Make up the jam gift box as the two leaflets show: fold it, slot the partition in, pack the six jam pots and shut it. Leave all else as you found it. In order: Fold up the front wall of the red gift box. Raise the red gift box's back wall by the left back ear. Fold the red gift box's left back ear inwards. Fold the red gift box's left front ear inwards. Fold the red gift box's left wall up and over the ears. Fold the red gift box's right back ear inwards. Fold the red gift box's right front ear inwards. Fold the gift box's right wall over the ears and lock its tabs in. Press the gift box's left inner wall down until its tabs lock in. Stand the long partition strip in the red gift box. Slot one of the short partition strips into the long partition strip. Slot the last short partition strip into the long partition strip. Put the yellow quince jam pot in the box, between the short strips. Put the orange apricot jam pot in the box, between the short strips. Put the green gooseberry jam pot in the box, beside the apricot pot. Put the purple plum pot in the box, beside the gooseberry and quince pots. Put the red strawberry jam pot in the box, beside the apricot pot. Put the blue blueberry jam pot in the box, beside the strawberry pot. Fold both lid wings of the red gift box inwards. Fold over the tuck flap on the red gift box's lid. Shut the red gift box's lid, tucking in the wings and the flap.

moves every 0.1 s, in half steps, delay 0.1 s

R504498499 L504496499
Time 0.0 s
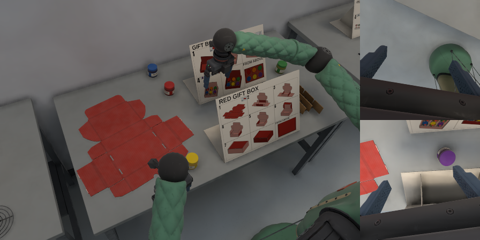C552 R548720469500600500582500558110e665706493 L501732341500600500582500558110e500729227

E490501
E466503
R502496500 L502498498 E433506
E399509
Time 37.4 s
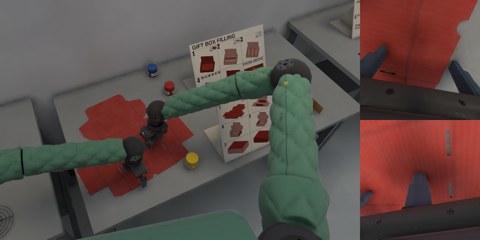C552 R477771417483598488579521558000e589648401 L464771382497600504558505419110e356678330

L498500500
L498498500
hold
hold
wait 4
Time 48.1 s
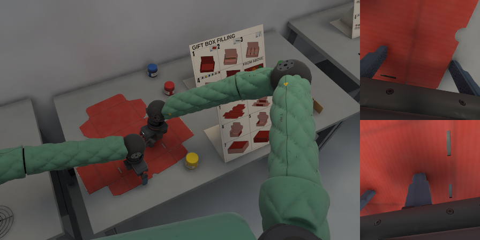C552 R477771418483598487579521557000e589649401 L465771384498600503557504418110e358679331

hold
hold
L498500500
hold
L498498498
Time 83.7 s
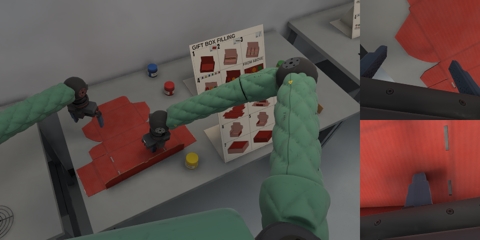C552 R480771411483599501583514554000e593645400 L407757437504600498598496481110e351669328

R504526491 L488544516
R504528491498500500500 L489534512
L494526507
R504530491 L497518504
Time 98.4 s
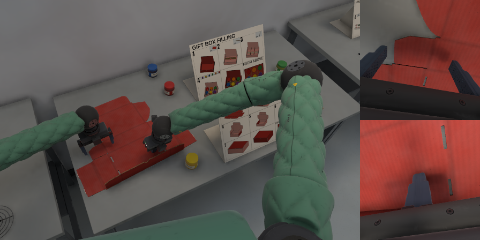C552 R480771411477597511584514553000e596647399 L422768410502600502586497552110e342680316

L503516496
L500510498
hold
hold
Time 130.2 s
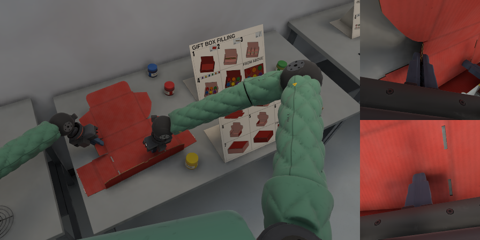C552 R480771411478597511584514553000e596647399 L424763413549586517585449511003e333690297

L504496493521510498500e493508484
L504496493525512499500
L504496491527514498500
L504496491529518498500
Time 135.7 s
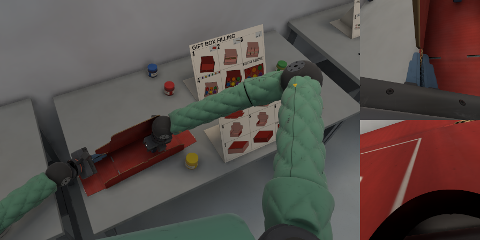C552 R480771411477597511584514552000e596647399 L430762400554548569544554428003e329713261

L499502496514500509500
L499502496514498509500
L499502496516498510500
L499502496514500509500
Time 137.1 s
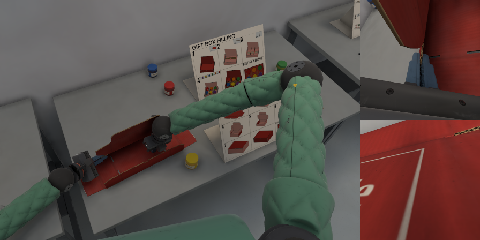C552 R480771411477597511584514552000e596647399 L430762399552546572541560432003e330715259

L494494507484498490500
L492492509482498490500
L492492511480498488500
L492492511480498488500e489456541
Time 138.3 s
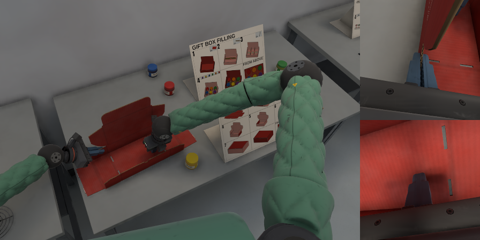C552 R480771411478597511584514552000e596647399 L427760404569557545551507414002e326700275

L495498505489492494500
L497498505493494496500
L497498504496496499500
hold
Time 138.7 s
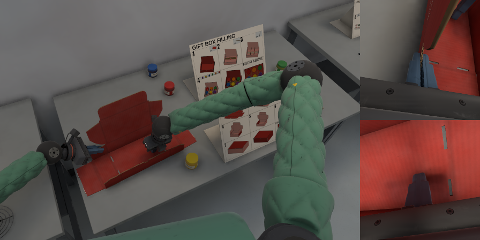C552 R480771411477597511584514552000e596647399 L426760405570557542554497416002e326700276

hold
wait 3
L500498498500500500500
hold
hold
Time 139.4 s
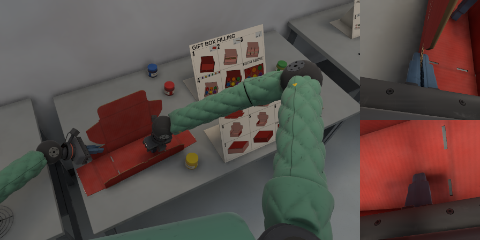C552 R480771411478597511584514552000e596647399 L426760405570557542554496416002e326700276

hold
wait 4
L500498498500500500531
hold
hold
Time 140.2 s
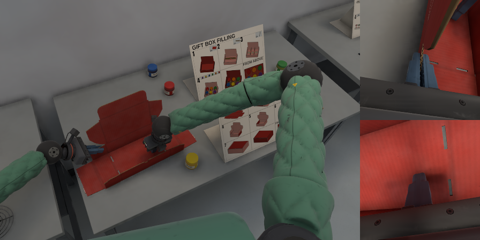C552 R480771411478597511584514552000e596647399 L426760405570557542554496416025e326700275

hold
L502498500500500500516
hold
hold
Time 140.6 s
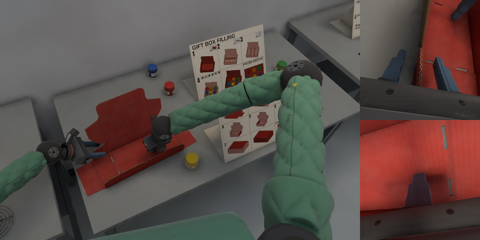C552 R480771411478597511584514552000e596647399 L426760405570557542554496416049e327700276

hold
L500496498500500500506
L496494497502498502500
L491492496
L485486493
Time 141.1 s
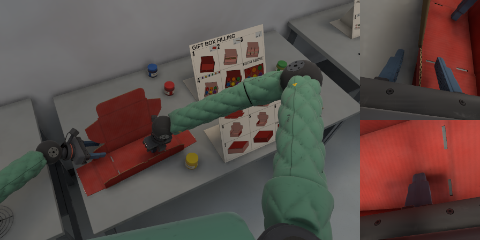C552 R480771411478597511584514552000e596647399 L426760405570557543555497416055e326699275

L480482488
L477478485
L475474482
L473474482
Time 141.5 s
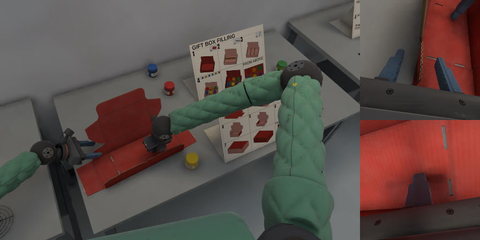C552 R480771411478597511584514552000e596647399 L421756403569557543555497416055e323696270

L471476482
L477478483
L482482486e492488490
L489488492
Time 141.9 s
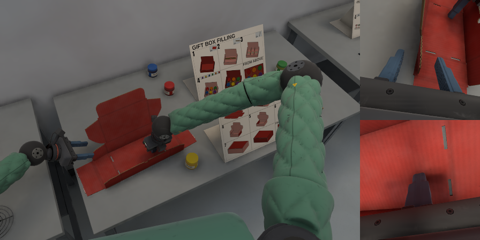C552 R480771411478597511584514552000e596647399 L415751399569557543555497416055e320693265

L493492496
L496494497
hold
hold
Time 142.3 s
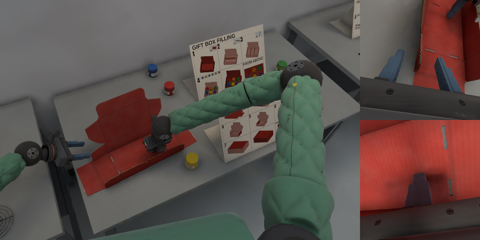C552 R480771411478597511584514552000e596647399 L414750398570557543555497416055e319692264

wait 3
L504498501
hold
L504498501
hold
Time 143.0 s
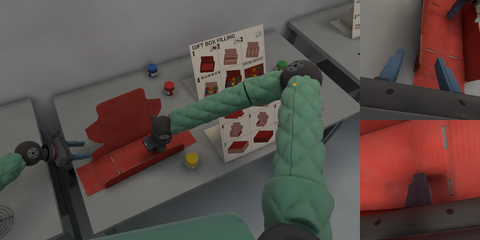C552 R479771411478597511584514552000e596647399 L414750398569557543555497416055e319692265

hold
L500498498498498500503
L498498498495494497493
L495500497493492494500
L493500496491490494487
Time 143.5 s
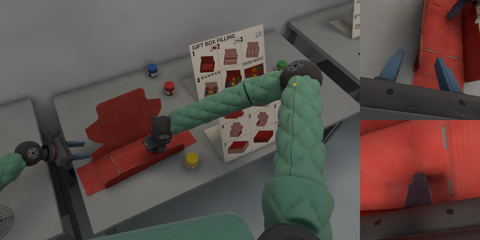C552 R479771411478597511584514552000e596647399 L414750398569557544557494418058e319692264

L491500496487486493500
L491500496485484493491
L491504496482482490500
L490506498480478488491
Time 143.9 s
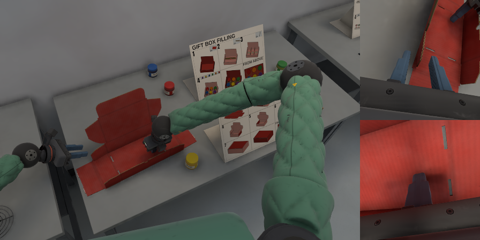C552 R479771411478597511584513552000e596647399 L411750397568558545565483426033e318691263

L488508498478476487500
L490506498480478490492
L492506498480478490500e498490508
L494508499480478488494
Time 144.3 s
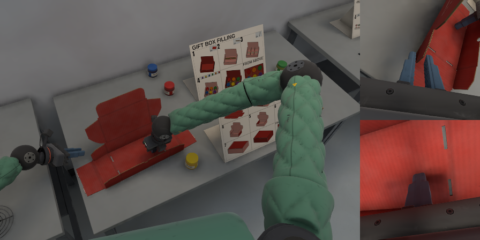C552 R479771411478597511584513552000e596647399 L409752397565559547574466442016e317688262

L496508501478478487500
L497508504478478487500
L499508506480478488500
L499512506478478487497
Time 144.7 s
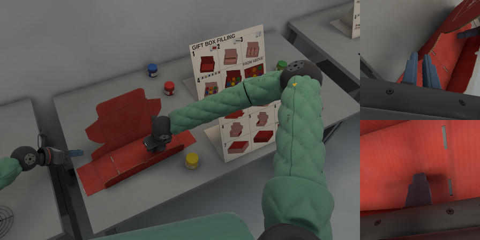C552 R479771411478597511584513553000e596647399 L407755397563561549578451461010e317687263

L499512506478478489505
L501514506480476490500e504494521
L503514507480476490500
L503514507480478488495
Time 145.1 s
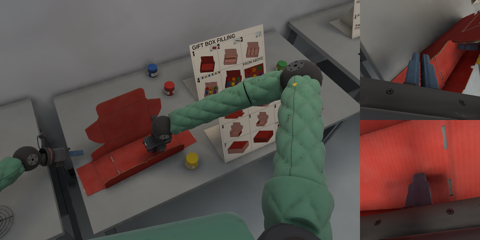C552 R479771411478597511584513552000e596647399 L407758399560563550578439483005e317686266

L505516505478478487500
L507516504478478487500
L512518509480478490500
L518522512480478490500
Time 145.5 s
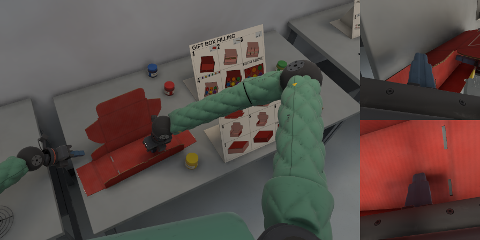C552 R479771411478597511584514552000e596647399 L408762400558565549572431506000e318687269

L525518518482480490500
L529514518484484490500e518510541
L530508514491490494500
L529504510
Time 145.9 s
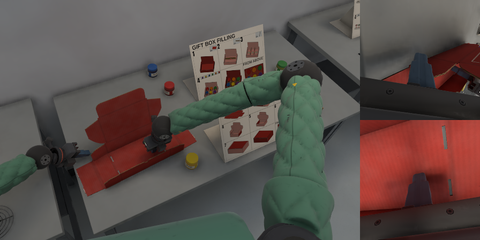C552 R479771411478597511584514552000e596647399 L413766404556567548565428524000e321688276

L524502503
L516500499
L512498490
L512496484
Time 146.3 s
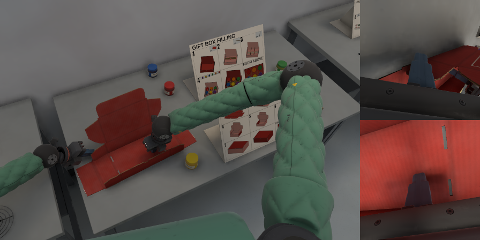C552 R479771411478597511584514552000e596647399 L417766405556567549565428525000e322689277

L510496482
L510498484
L510498484
L512496484
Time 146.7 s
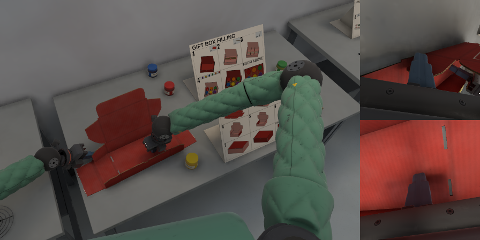C552 R479771411478597511584514552000e596647399 L419766401556567549565428525000e321689275

L514496482
L518498481e501500504
L522498482
L526496483
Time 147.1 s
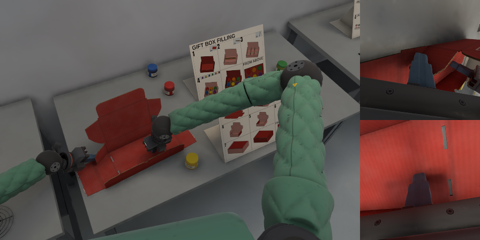C552 R479771411478597511584514552000e596647399 L422766398556567549565428525000e321689274

L530498484
L532498486
L532498492
L533500497
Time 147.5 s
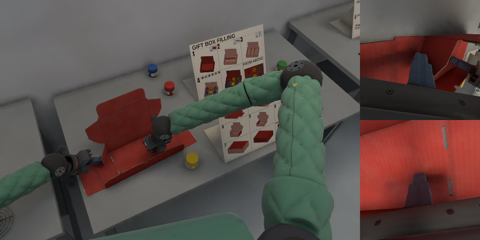C552 R479771411478597511584514552000e596647399 L428766395556567549565428525000e322692275

L533498501
L532498503
L530498504
L525498505
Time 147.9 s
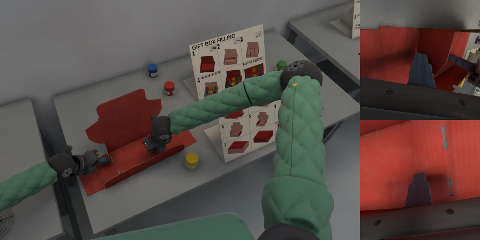C552 R479771411478597511584514552000e596647399 L434766395556567549565428525000e325695277

L519498508e511502525
L519498508
L516498510
L514498511
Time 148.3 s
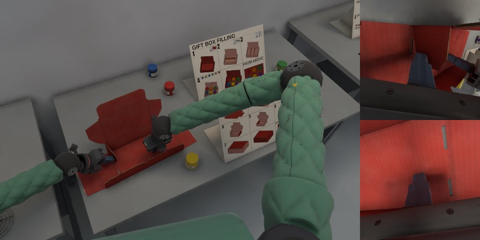C552 R479771411478597511584514552000e596647399 L438766397556567549565428525000e326696281

L511498508
L509500506
L507500504
hold
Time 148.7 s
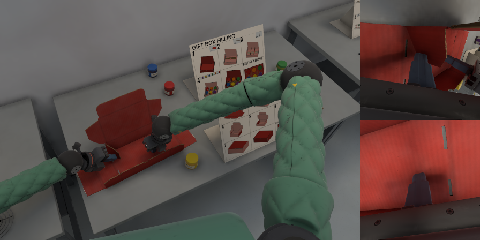C552 R479771411477597511584514552000e596647399 L440766399556567549565428525000e328697282

L504498501
hold
hold
hold
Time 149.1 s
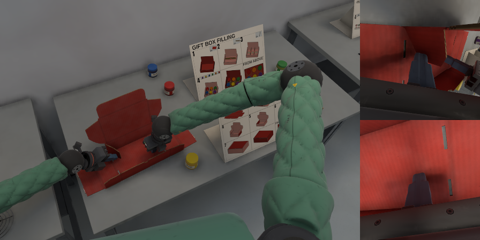C552 R479771411477597511584514552000e596647399 L441766399556567549565428525000e328697283

L500498498
L497498495
L493498492
L486498489
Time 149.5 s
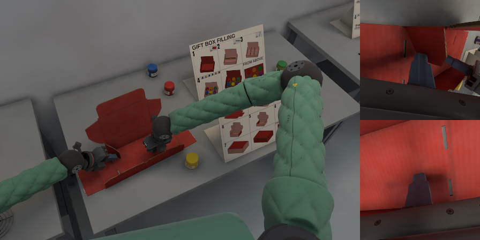C552 R479771411477597511584514552000e596647399 L440766399556567549565428525000e327696282

L481498484
L476496477
L473494472
L471492465
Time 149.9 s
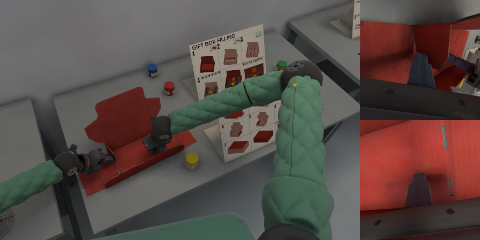C552 R479771411477597511584514552000e596647399 L436765395556567549565428525000e324694276

L470492457e478478467
L473490451
L478490450
L482496451
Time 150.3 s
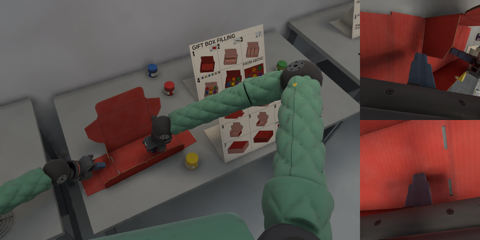C552 R479771411477597511584514552000e596647399 L429764386556567549565428525000e319690267

L486498450
L491498447
L495496446
L507496448
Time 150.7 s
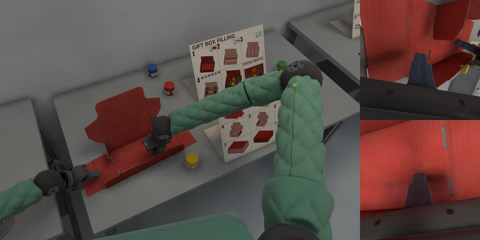C552 R479771411478597511584514552000e596647399 L426763375556567549565428525000e315689257

L517498450
L526500454e499506484
L532504456
L536506465
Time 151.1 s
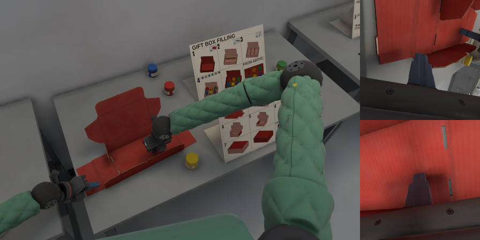C552 R479771411478597511584514552000e596647399 L430763364556567549565428525000e315690251

L539510471
L543508489
L540506504
L532502515
